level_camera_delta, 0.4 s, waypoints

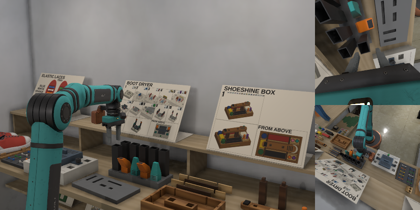R -213 493 1641, -1 100 0, -62 0 -79, 48. Camera 1461, 0 19 98, 100 0 0

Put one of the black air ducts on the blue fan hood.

R515555501500494500500
